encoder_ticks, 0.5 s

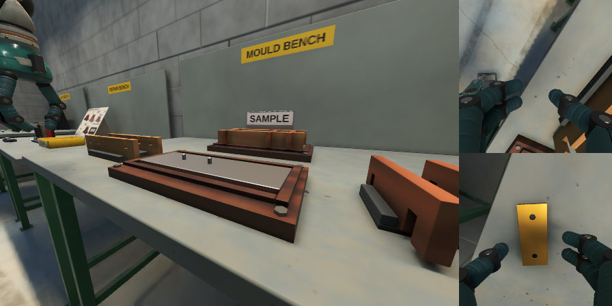R joints 96 96 -70 64 -78 92 79, 502 -599 69, 0 1 -100, -4 100 1, 65, tips 0 -42 145, 12 40 147, -12 40 147. L joints 117 95 -83 90 -75 92 22, 512 431 105, 0 0 -100, 100 0 0, 31, tips 0 25 146, 12 -24 146, -12 -24 146. Torso joints 382. Base. Camera 188 3 110, 98 3 -20, 3 -100 0
3140,3145,1256,2771,1162,3092,2948,65,0,-42,145,12,40,147,-12,40,147,3377,3127,1102,3076,1194,3099,2293,31,0,25,146,12,-24,146,-12,-24,146,382,0,0,2048

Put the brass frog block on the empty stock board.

3132,3138,1253,2759,1157,3084,2944,65,0,-42,145,12,40,147,-12,40,147,3377,3126,1102,3075,1194,3099,2293,32,0,25,146,12,-24,147,-12,-24,147,382,0,0,2048
